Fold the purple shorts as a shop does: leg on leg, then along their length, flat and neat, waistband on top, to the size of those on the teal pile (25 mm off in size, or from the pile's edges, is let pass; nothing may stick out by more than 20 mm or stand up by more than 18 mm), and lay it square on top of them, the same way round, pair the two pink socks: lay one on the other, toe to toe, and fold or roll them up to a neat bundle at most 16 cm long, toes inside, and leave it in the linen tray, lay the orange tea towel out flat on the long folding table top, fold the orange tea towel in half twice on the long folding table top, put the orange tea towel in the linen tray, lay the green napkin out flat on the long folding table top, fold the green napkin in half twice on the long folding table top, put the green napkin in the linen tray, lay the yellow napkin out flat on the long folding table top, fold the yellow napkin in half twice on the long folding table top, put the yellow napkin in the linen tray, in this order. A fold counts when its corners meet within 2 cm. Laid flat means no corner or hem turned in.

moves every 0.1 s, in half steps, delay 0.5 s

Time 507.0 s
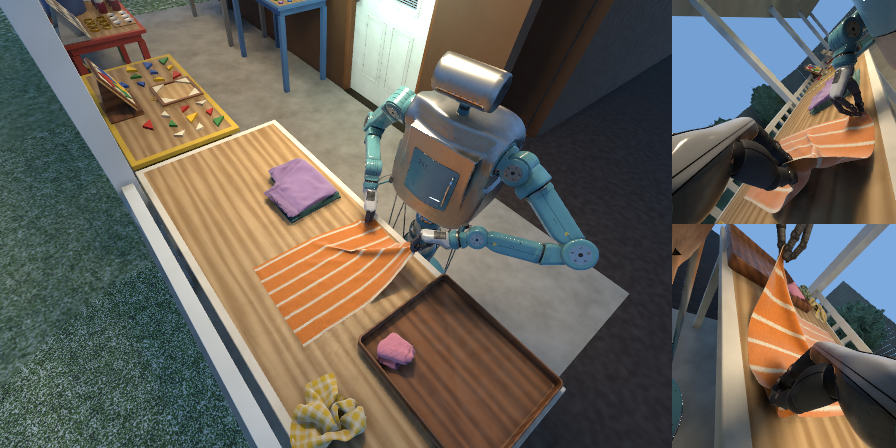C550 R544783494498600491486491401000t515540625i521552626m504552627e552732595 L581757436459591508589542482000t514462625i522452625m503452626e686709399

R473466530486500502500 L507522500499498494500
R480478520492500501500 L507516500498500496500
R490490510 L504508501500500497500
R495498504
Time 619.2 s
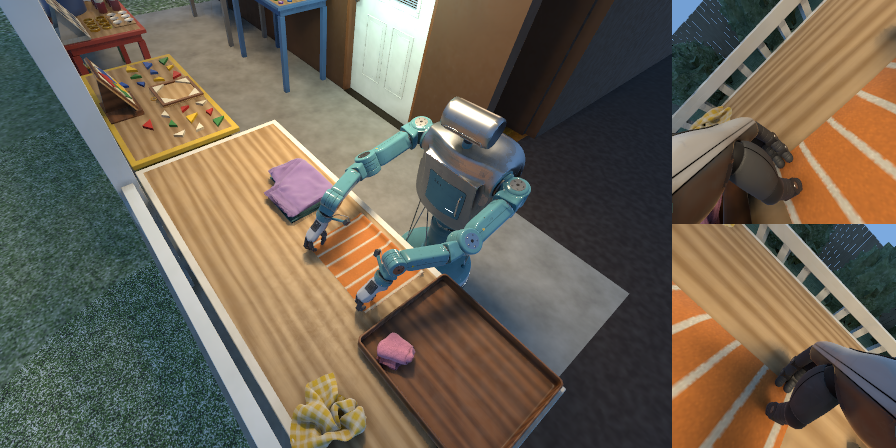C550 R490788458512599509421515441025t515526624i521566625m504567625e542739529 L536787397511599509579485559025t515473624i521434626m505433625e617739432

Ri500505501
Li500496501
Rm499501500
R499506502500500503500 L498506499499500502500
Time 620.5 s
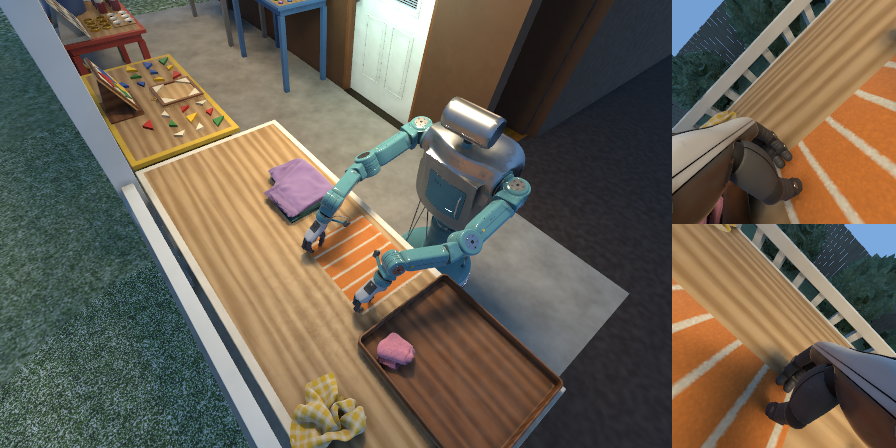C550 R488788457505600505420507440027t515526624i521568625m504568625e540743533 L535788396505600504580493560026t515473624i521432625m505433625e621743429

hold
Li501498500
Rt500503500i500498500m500496500 Lt500497500i500505499m499502500
Rt500505500i500496500m500495500 Lt500495500i500507499m499504500
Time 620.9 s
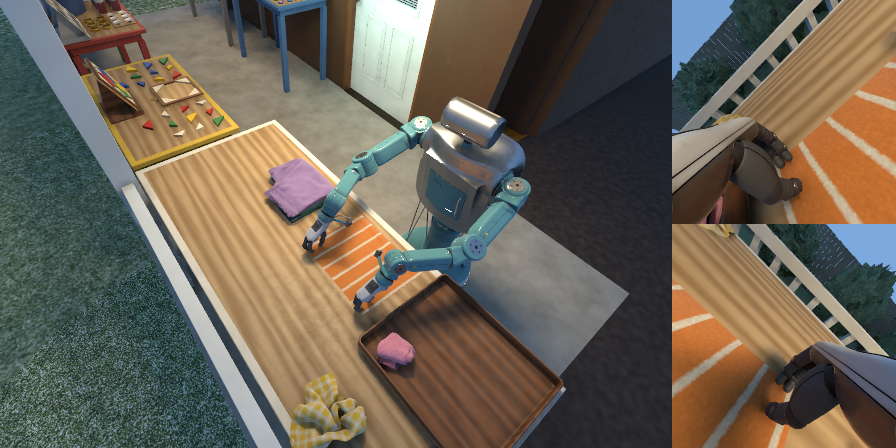C550 R489788457502600502420503440027t515526624i522569625m504568625e539746536 L534788396502600501580498560026t515474624i521432626m505433625e623745427

R500506500i500496500m500495500
Rt500505500i500495500m500495500 L500506500t500496500i500505500m500504500
R499508502t500504500i500495500m500495500 Lt500496500i500504500m500504500
Rt500505500i500495500m500495500 L500508500t500496500i500504500m500504500
Rt500505500i500495500m500495500 Lt500495500i500505500m500504500
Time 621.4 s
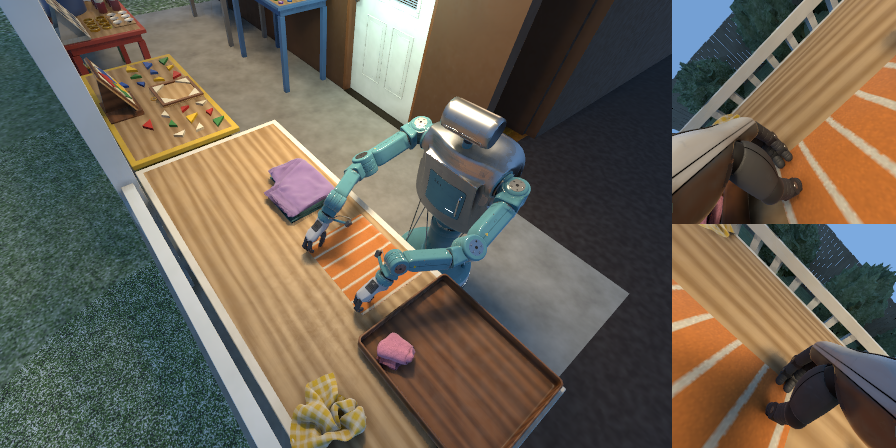C550 R488788457502600502420503440025t515527624i521567625m504566625e539746536 L535788395502600502580498560023t515472624i521434626m504434625e623745427

Rt500506500i500495500m500495500 Lt500495500i500505500m500505500
Rt500506500i500494500m500494500 Lt500494500i500505500m500505500
Rt500507500i500494500m500494500 Lt500493500i500506500m500506500
Rt500502499i500493499m500494499 Lt500498499i500506499m501507499
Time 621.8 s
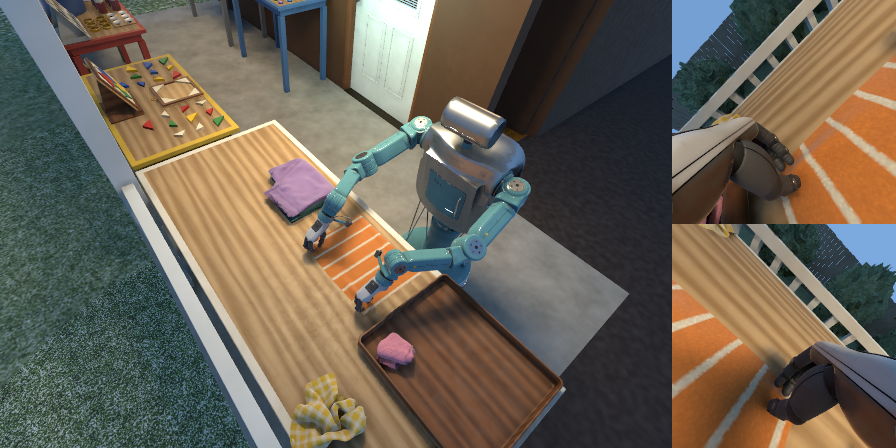C550 R489788457502600502420503440015t515531625i521562625m504559625e539746536 L535788395502600502580497560013t515468625i521440625m504439625e623745427

R498508499i500492499m500493499 Li500508498m501507499
Ri499492499 L500510500i500503499m500508499
R499508502i499493498 Lm500507499
Rt501515496i499492497m501496497 Lt500495499i500502500m500503499
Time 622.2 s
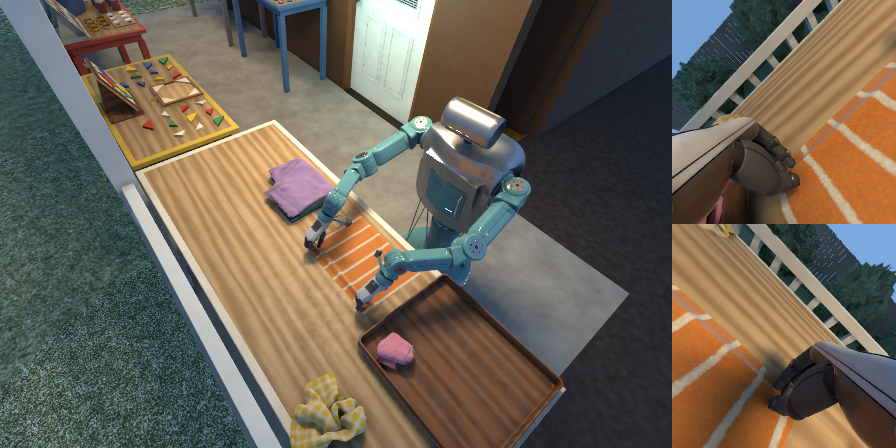C550 R489788457502600502420503440006t515535625i522557626m504554626e539745536 L535788396502600502580497560008t515466625i521445626m503442626e623745427

Rt502525491i498487494m501493495 Lt501484496i499509497m501504497
Rt503531487i498483491m501491494 Lt502475491i498515493m501507495
Lt503469487i498519491m501510494
Rt504529488
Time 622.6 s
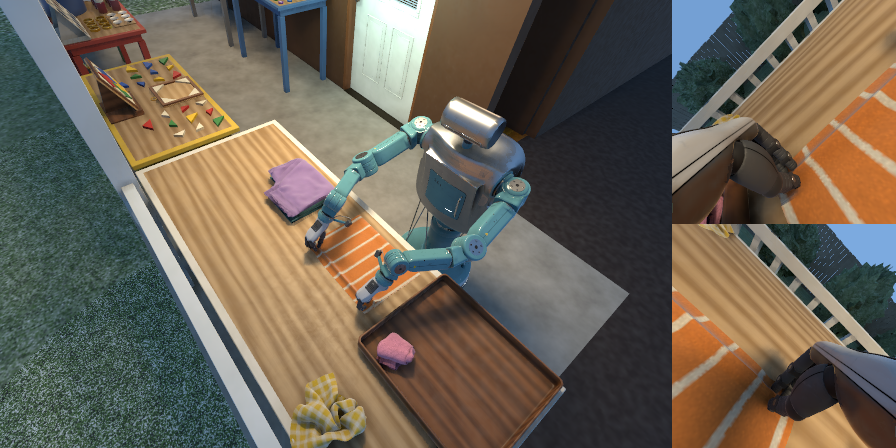C550 R488788457502600502420503440003t515532625i521551626m503549626e539745536 L534788395502600502580497560005t515468625i521449626m504448627e623745427

R499506502 L501506498t505474489
R499498502501500498500 L501498498
R499488502498500499500i499482492 L502488501500498500500
R504476505497500500500 L504476501498498503500
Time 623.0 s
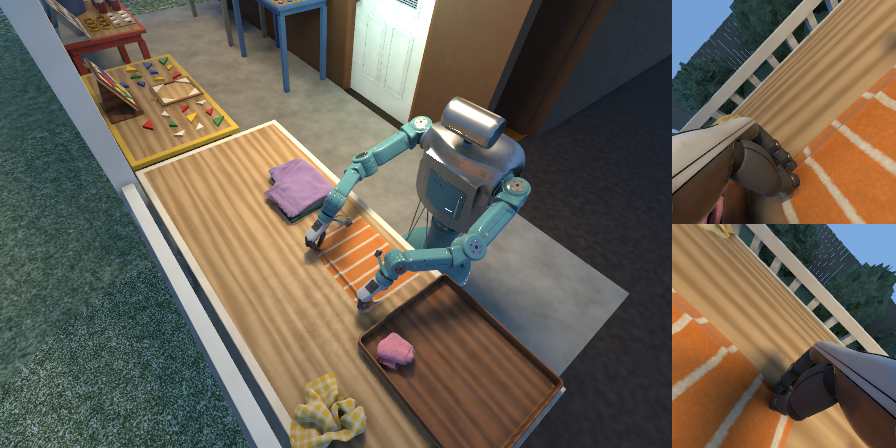C550 R489788457502600502420503440000t514536624i520551625m502547625e539745536 L534788396502600502580497560000t513463624i519450625m505449625e623745427

R508468509496500505500 L509468504496500505500
R516466512496500505500 L516468509496500505500
R521470516496500505500 L521470516496500505500
R526470519496500505500 L526470519496500505500
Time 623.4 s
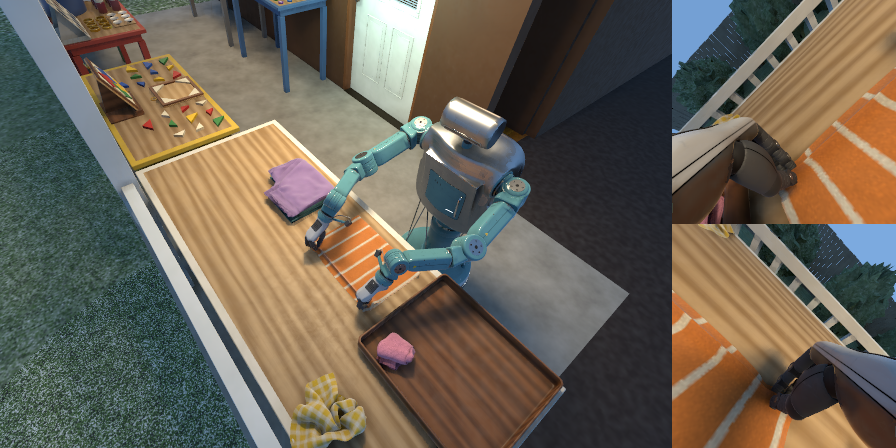C550 R488787457502600502420503440000t515537624i520551625m502547625e538745536 L535787396502600502580497560000t513463624i520450625m505449625e623744427

R527476520496500505500 L527474520498500503500
R524482518 L525484516499500502500
R515490514 L519492512499500502500
R507496508500500500500 L508496506
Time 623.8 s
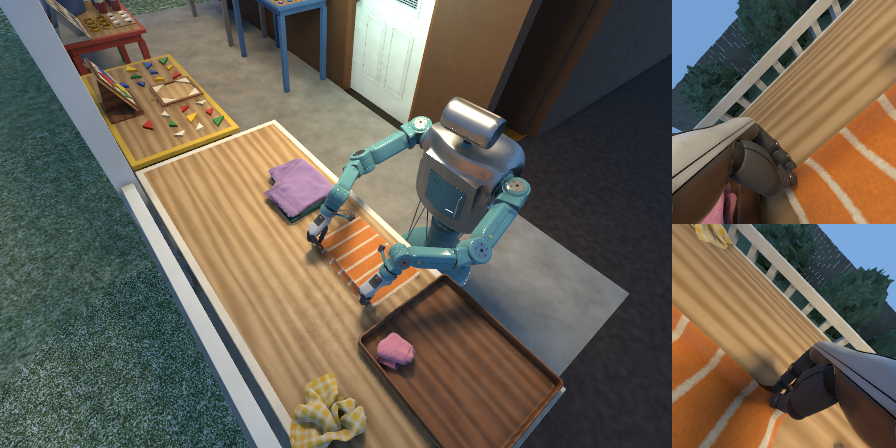C550 R491780459499600499420499440000t515537624i520551626m502547624e535746542 L537780397499600499580502560000t513463624i520450625m505449625e629745422

hold
L500500500
hold
hold
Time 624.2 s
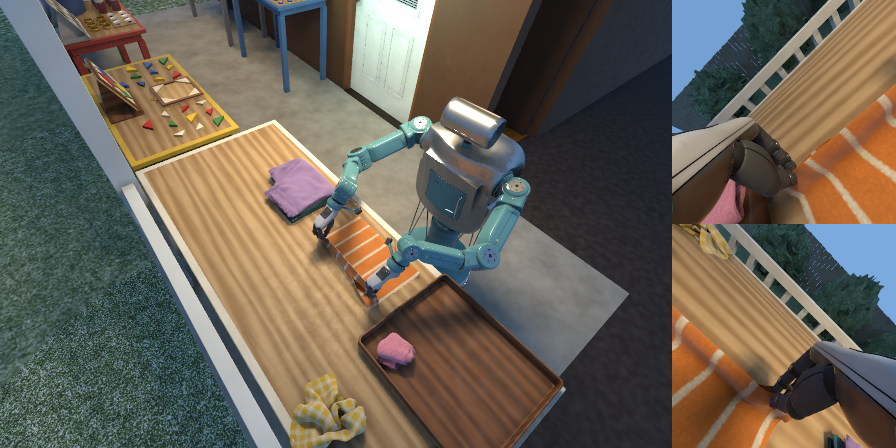C550 R496776463496600497420496440000t515537624i520551626m502547624e533748548 L542776401496600497580505560000t513463624i520450625m505449625e635747419

R492500494501500498500 L497502498
R484502488504500495500 L494506495501500498500
R476508482505500494500 L489508494502502497500
R473514480506500492500 L488508493502502497500
R474518481507500490500 L488508493502500497500
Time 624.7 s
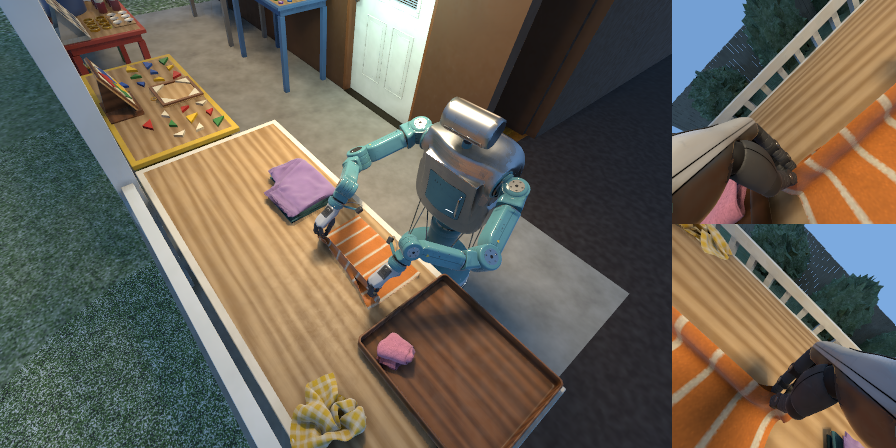C550 R496776463496600497420495440000t515537624i520551626m502547624e533748548 L542776401496600497580505560000t513463624i520450625m505449625e635747419

R481518486506500492500 L489508494502500497500
R489520492505500494500 L494508495502500497500
R497520498505500496500 L495510496
R504524501 L495510496
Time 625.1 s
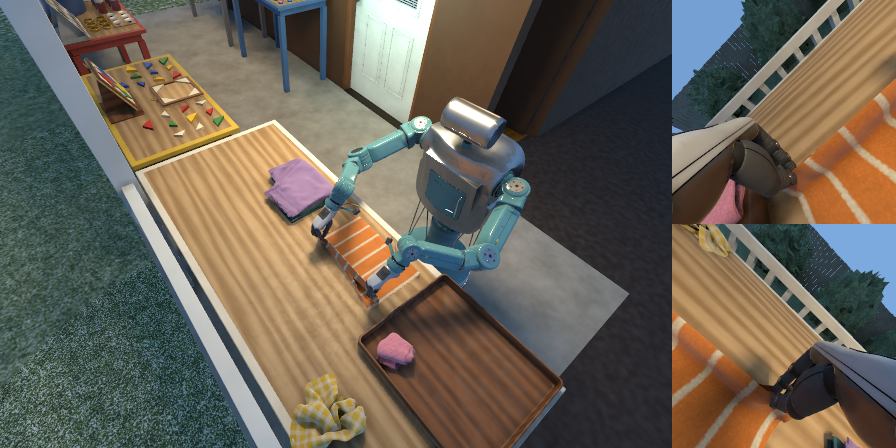C550 R493777461500600500420500440000t515537624i520551626m502547624e535745542 L541777400498600498580503560000t513463624i520450625m505449625e632746420

R508528503 L497508498
R508528506 L498506499
R508520506
R506512505
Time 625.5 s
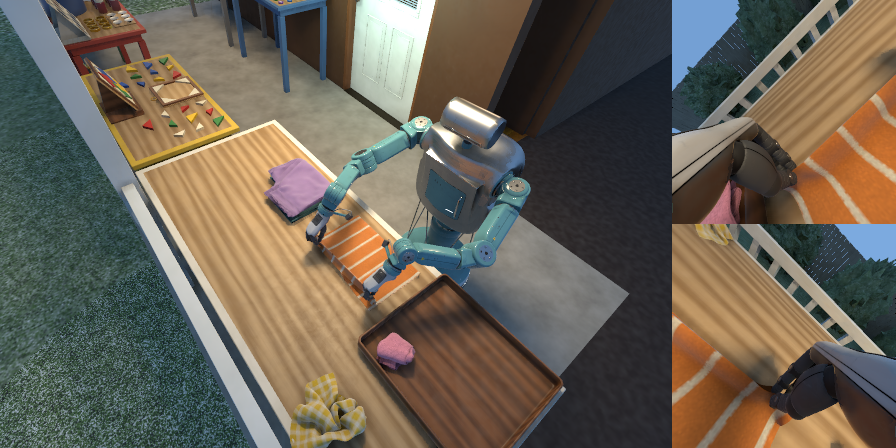C550 R490781458506600504420508440000t515537624i520551626m502547624e538742535 L539779399500600500580500560000t513463624i520450625m505449625e630745422

R503506502 L500502500
hold
hold
hold
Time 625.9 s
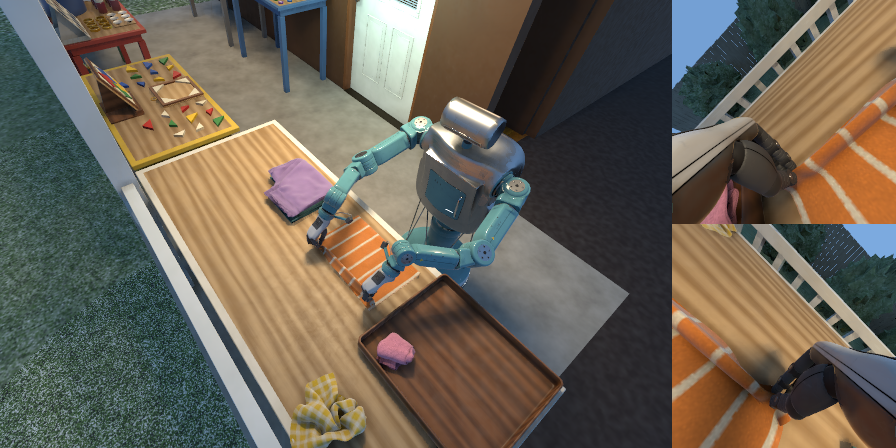C550 R491786459506600505420508440000t515537624i520551626m502547624e538745537 L538780399500600500580500560000t513463624i520450625m505449625e629746422

hold
R497500500
R496498499498498499500t503521492i500487494m502497498
R496494499t501506497i501500498m502508500
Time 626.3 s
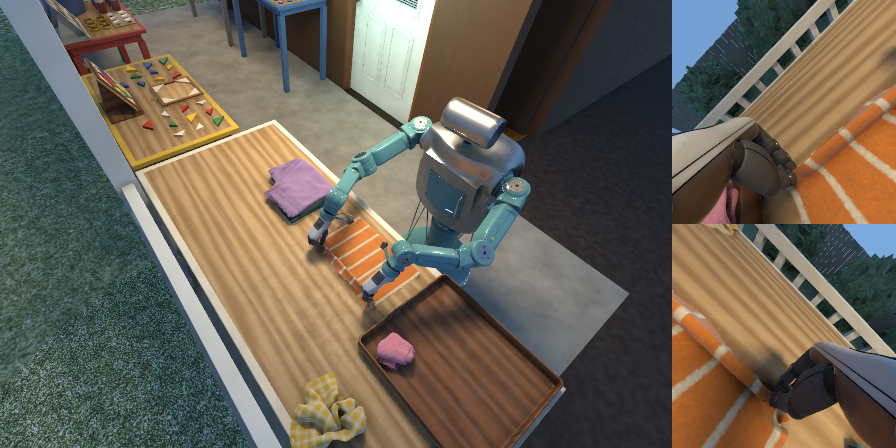C550 R492787459506600505420508440000t515537624i520551626m502547624e538746537 L538780399500600500580500560000t513463624i520450625m505449625e629746422

R496492499t500494500i500514501m501516501
R497490498t499490500i499514500m501515500
R497490498t499488501i499512500m500512501
R498490499t500494501i500504500m500505501
R499490502i500501500
R500490500
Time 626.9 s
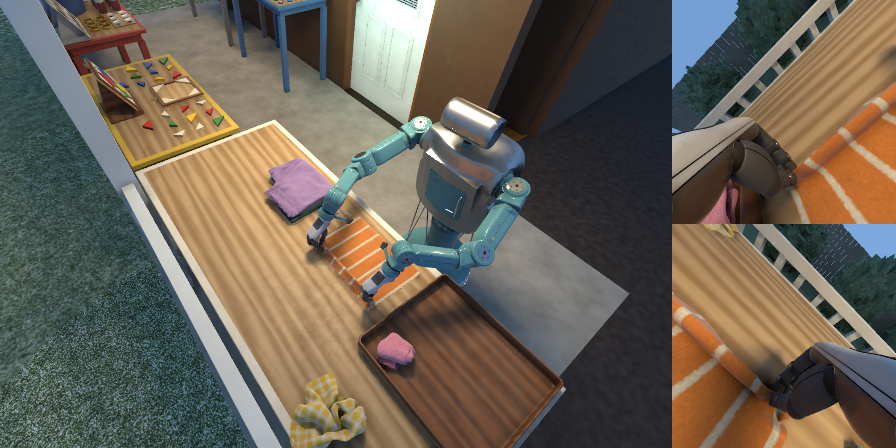C550 R491786459507600505421508440002t516538623i522555625m504555624e538745537 L538780399500600500580500560000t513463624i520450625m505449625e629746422

Rt500501500
R500498500
hold
hold
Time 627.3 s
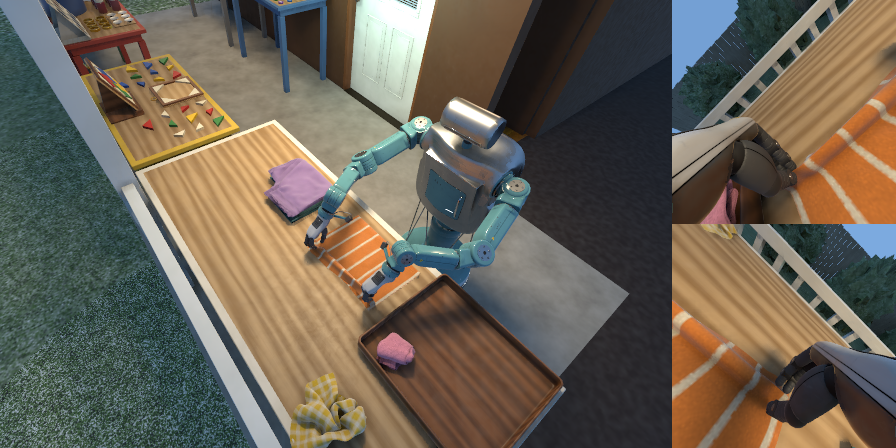C550 R491784459507600505421508440024t515528625i521566626m504566626e538744537 L538780399500600500580500560000t513463624i520450625m505449625e629746422

hold
R502500501 L502500501 B501500500
R506500505 L506500505 B503500500
R511500508 L511500508501500498500 B507500500
R516500512 L516500512 B510500500
R516502515e487510528 L519500514 B512500500
R519500514 L521500516 B513500500
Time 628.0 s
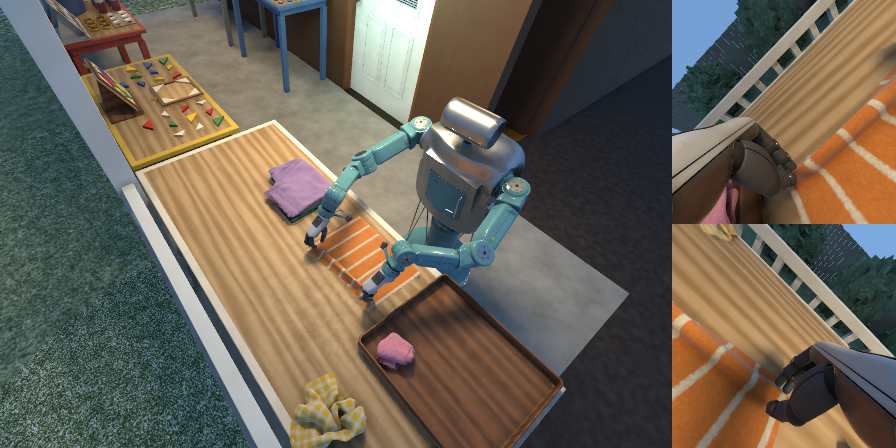C550 R491783459507600505421508440022t515528625i521566625m504566626e538744537 L538780399500600500580500560000t513463624i520450625m505449625e629746422

R519500514 L519500514 B512500500
R518500513500500500500 L516502512e517500490 B510500500
R512500511 L513500510 B507500500
R506498505 B504500500
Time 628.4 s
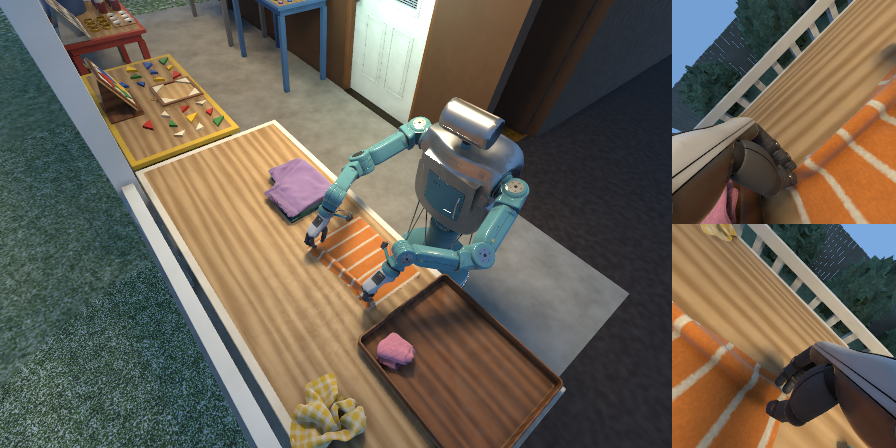C550 R491783459507600504421508440022t515528625i521566625m504566626e533746539 L539780399500600500580499560000t513463624i520450625m505449625e629748418

hold
hold
hold
hold
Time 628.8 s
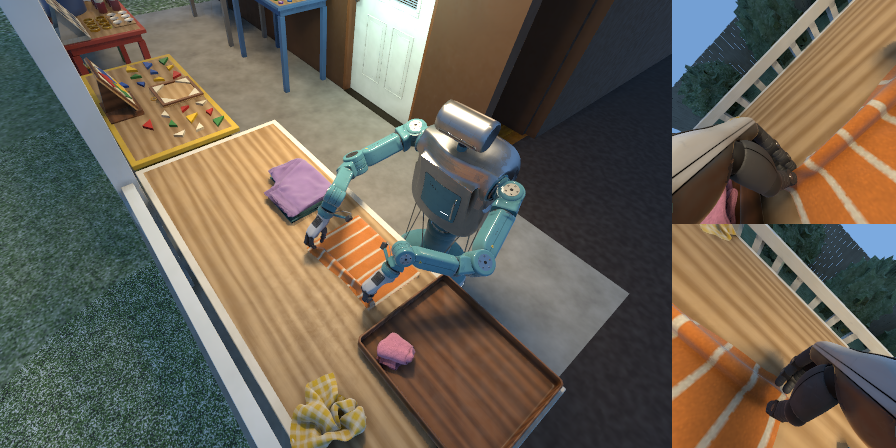C550 R490783459506600504421508440022t515528625i521566625m504566626e528748540 L538780399500600500580500560000t513463624i520450625m505449625e629748413

hold
R495502496504500495500t500501500i500499500m500499500
R490504493506500492500
R487506490507500490500
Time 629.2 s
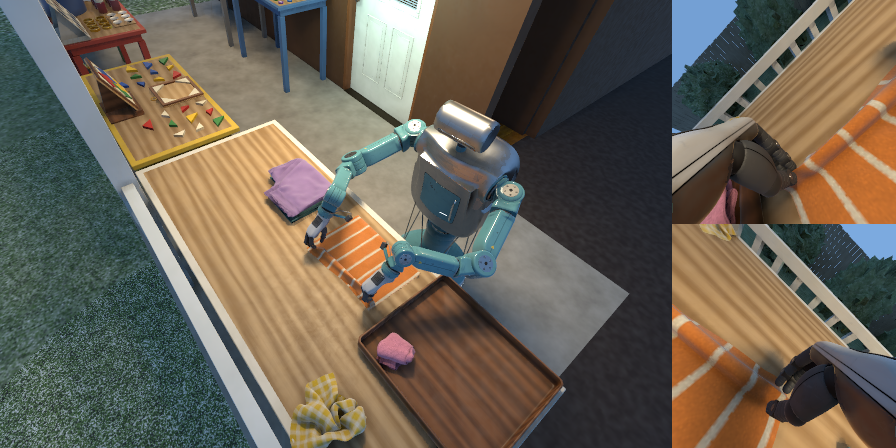C550 R490783459506600504421508440022t515528625i521566625m504566626e527748540 L538780399500600501580499560000t513463624i520450625m505449625e629748413

R489506492507500490500
R489504492507500490500
R489504492509500492500
hold
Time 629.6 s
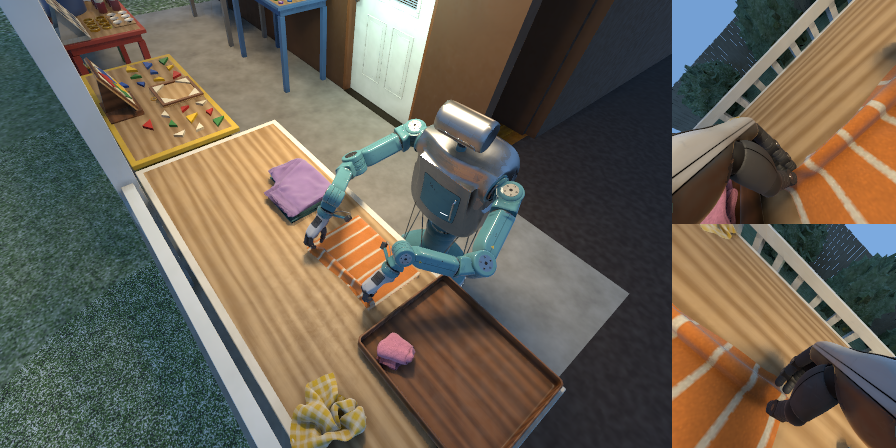C550 R489783458509599507421512440021t515529625i521565625m504565626e528746537 L538780399500600500580499560000t513463624i520450625m505449625e629748413

hold
hold
hold
hold
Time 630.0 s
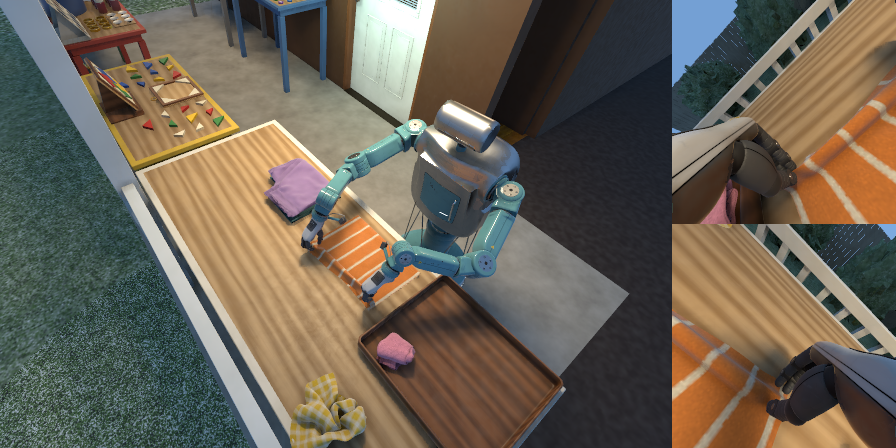C550 R487784457517598512422521441021t515529625i521565625m504565626e532741529 L538780399500600500580499560000t513463624i520450625m505449625e629748413

R500504500
R500508500
R500512500
R500512500
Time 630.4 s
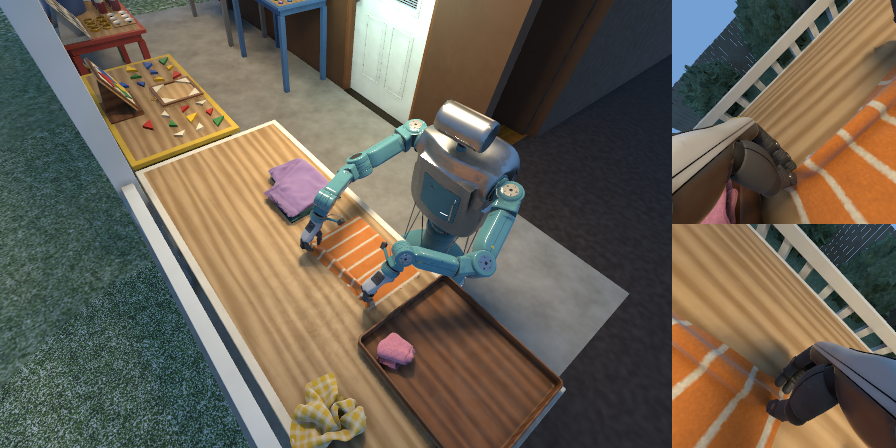C550 R487784457517598513422521441021t515529625i521565625m504565626e532741528 L538780399500600501580499560000t513463624i520450625m505449625e629748413

R500512500
R500512500
R500512500
R500500500
hold
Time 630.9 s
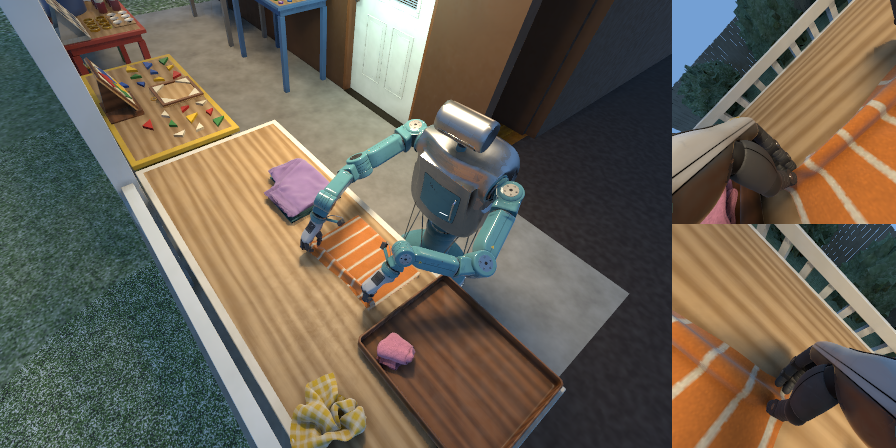C550 R487786457517598513422521441021t515529625i521565625m504565626e532742529 L538780399500600501580499560000t513463624i520450625m505449625e629748413

hold
hold
hold
hold
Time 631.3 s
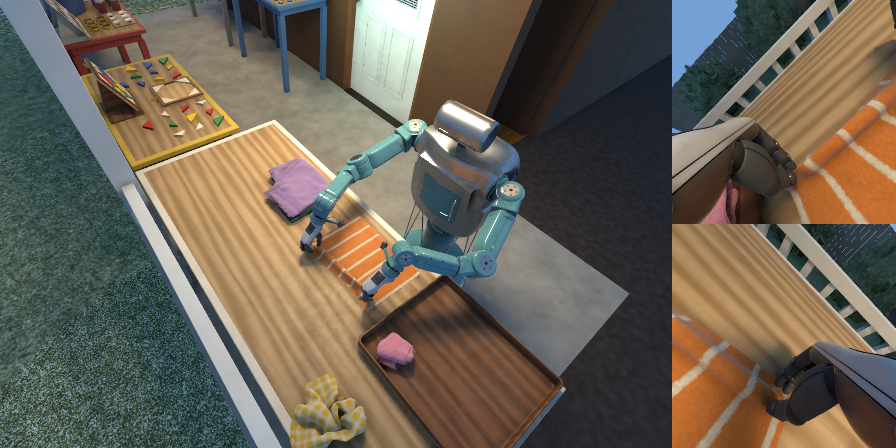C550 R487787456516598513422521441020t515529625i521564625m504564625e532742528 L538780399500600500580499560000t513463624i520450625m505449625e629748413

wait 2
R498502499
R495502496497502500500
R492504494496502502500i501501501
R489504494498500503500
R489504494498500503500
R489504492498500503500
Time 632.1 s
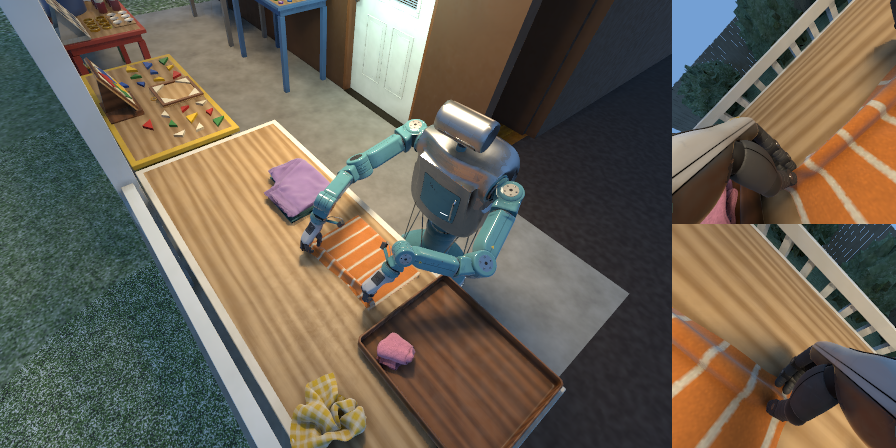C550 R487787457517598513422521441020t515529625i521564625m504564626e532742528 L538780399500600500580499560000t513463624i520450625m505449625e629748413

R489506492498500503500
R490504493498500503500i500504501m500501500
R492504497
R494504498499500502500i500506500
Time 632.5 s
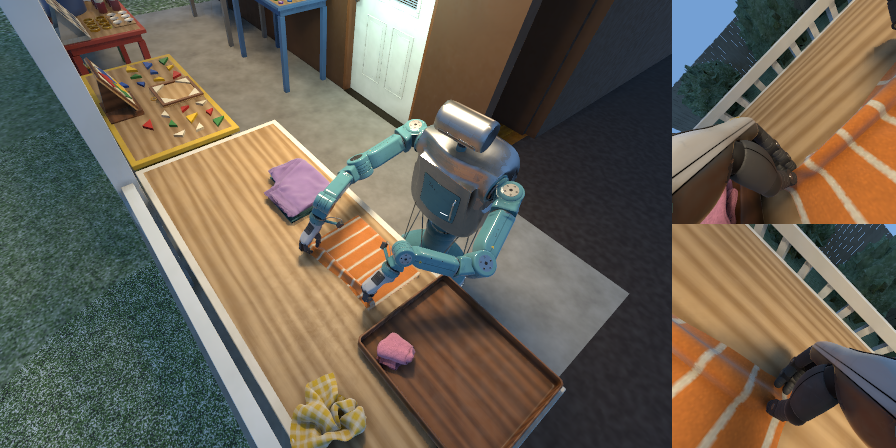C550 R485787455515598511421519441019t515529625i522562625m504564625e533742527 L538780399500600500580499560000t513463624i520450625m505449625e629748413

hold
Rm500501500
Ri500505501
hold
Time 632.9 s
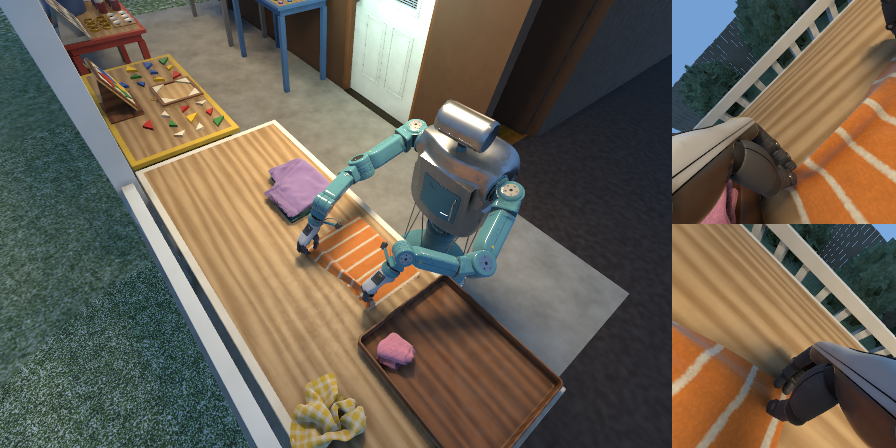C550 R483788454513599509421516441019t515529625i521562625m504564625e534741526 L538780399500600500580499560000t513463624i520450625m505449625e629748413

hold
Rm500501501
Ri500503502
R497504500502502501500 L495502496
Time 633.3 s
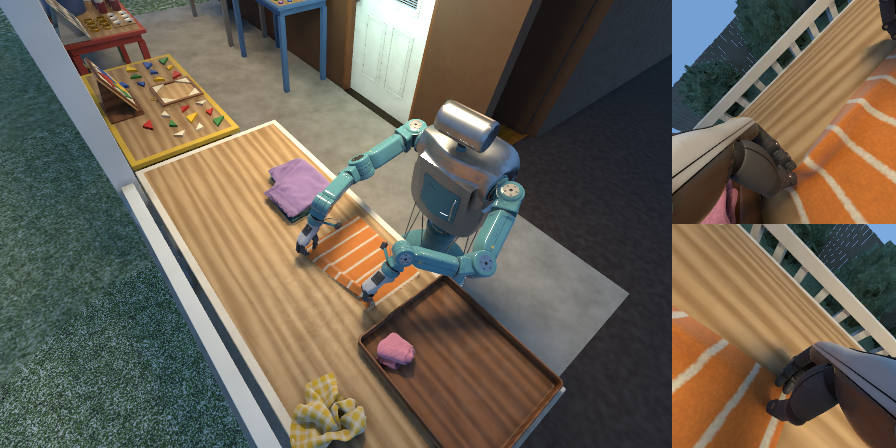C550 R483788454513599508421515441021t515529625i521565625m504565625e534741526 L538780399500600500580499560000t513463624i520450625m505449625e629748413

L491504496
R496506499502500501500 L490506497
L490508497
R496506502 L488508496
R496506502500500503500m500499500 L488506496499500502500
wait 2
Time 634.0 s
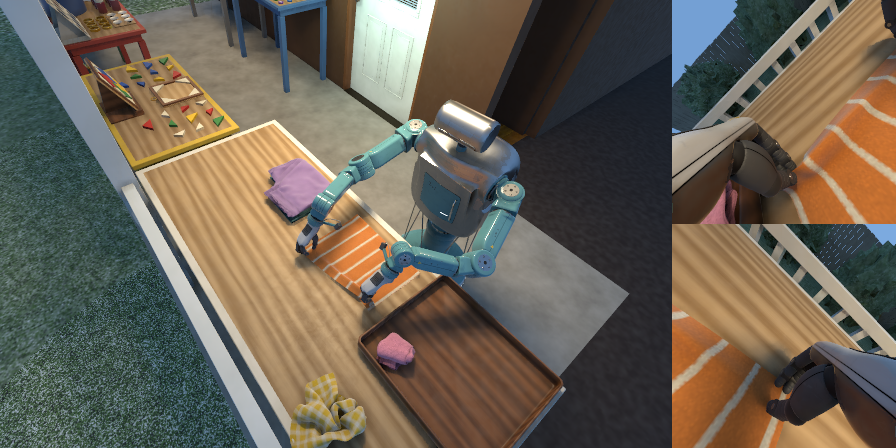C550 R482788453512599509420515441020t515529625i521564626m504565626e534740525 L537781398501600501580499560000t513463624i520450625m505449625e628748414

Ri500505500
hold
R499506502499500502500
R499506502496500505500
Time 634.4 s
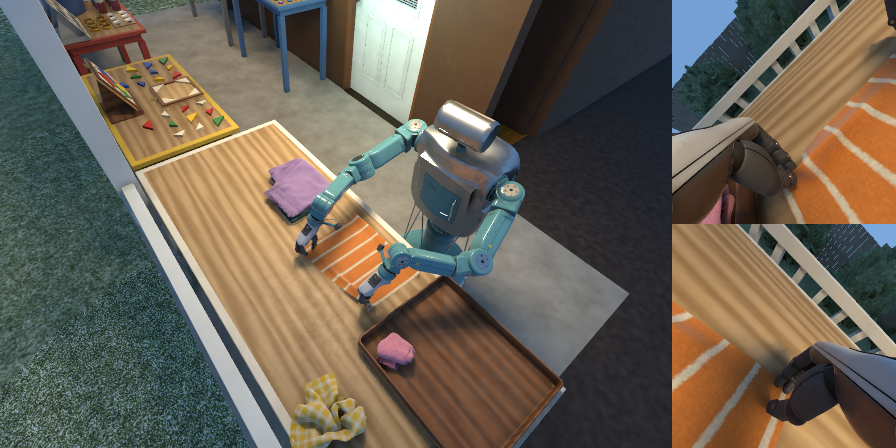C550 R482788453510599508420513441020t515529625i521564626m504564626e534741526 L535782398500600500580500560000t513463624i520450625m505449625e627748414

R500506503494500508500m500501500
R500506503494500508500
R500506503492500507500i500503501
R502506501494500505500
R500506500496500505500
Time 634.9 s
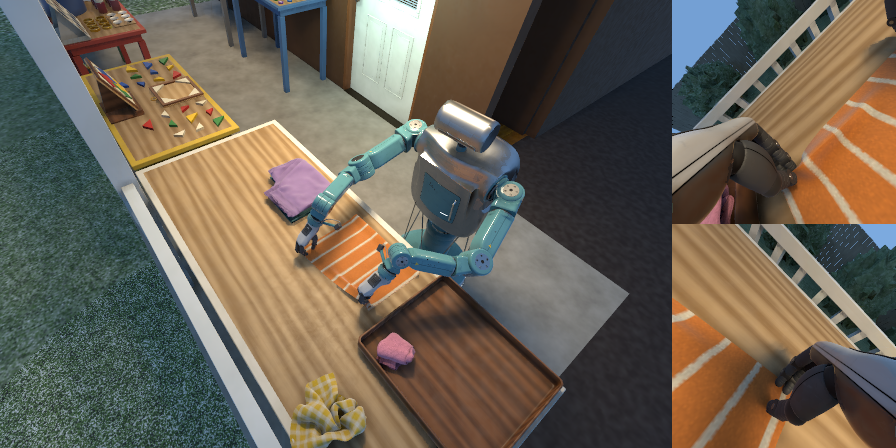C550 R482788453509599508420512441020t515529625i521565625m504564625e533742527 L535782398500600500580500560000t513463624i520450625m505449625e627748414

R500506500i500502501
hold
R499506502i501501501
Ri501501500
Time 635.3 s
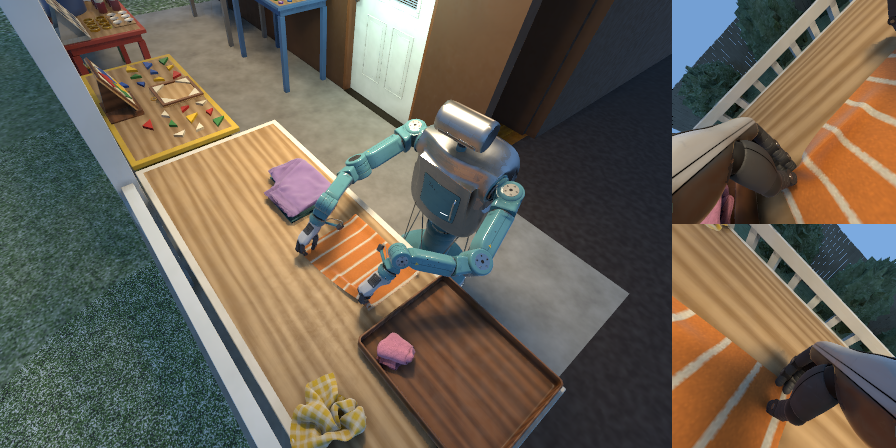C550 R482788453503600502420504440021t515529625i521566625m504564625e531747533 L535782398500600500580500560000t513463624i520450625m505449625e627748414

Rt500506500i500494500m500495500
Ri500493500
Rt500506500m500495500
Rt500506499i500492499m500494499
Rt500507499i500492499m500495500
